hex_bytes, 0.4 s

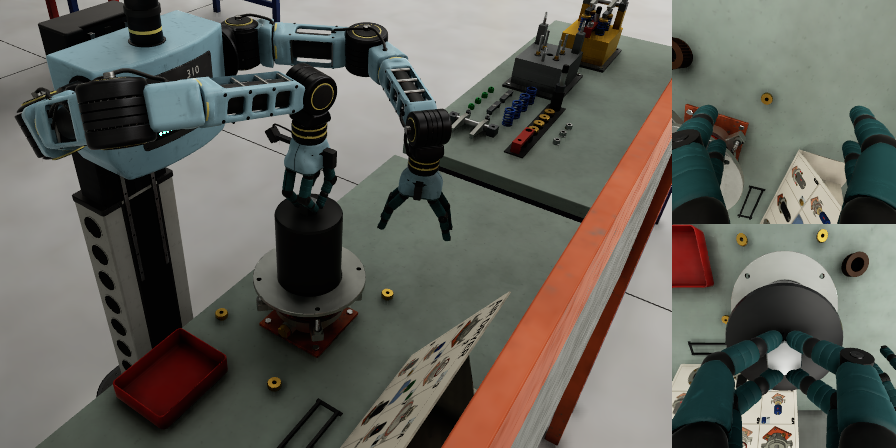R -28 649 913, 0 100 0, 56 0 83, 3, tips 18 -9 130, 19 10 128, -19 9 128, -19 -8 127. L 187 759 1000, 0 100 0, 97 0 -25, 112, tips 19 66 131, 19 -67 131, -19 -66 131, -19 67 131. Base. Camera 953, 2 61 79, 100 -3 0

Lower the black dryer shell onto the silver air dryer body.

7F3805890800800800FFF800800800800800800800800800800800800800800800800800800000800800800800800800800800800800800800800800800
